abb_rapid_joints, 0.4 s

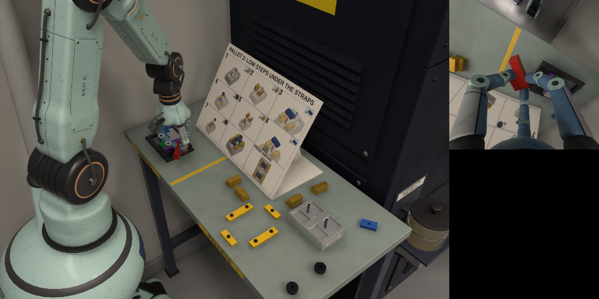R joints -33 8 134 -11 32 -53, 269 175 950, 1 -3 -100, -9 100 -3, 23, tips 0 -25 146, 9 5 146, -20 12 146. Torso joints 280. Base. Camera 10 -697 1679, 32 69 -65, 89 -46 -4
MoveAbsJ [-33.0,8.5,134.1,-10.8,31.9,-53.0], vmax, fine, tool0;
g_MoveTo 23.2;
Set_thumb [0.0,-24.8,146.4];
Set_index [9.4,5.3,146.0];
Set_middle [-20.1,11.7,146.5];
Set_torso [280.0];
Set_base [0.0,0.0,0.0];

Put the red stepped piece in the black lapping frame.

MoveAbsJ [-47.4,14.8,126.4,-12.6,34.7,-64.2], vmax, fine, tool0;
g_MoveTo 8.3;
Set_thumb [0.0,-15.8,143.2];
Set_index [0.7,-0.5,141.0];
Set_middle [-10.6,4.9,142.3];
Set_base [0.0,0.1,0.0];
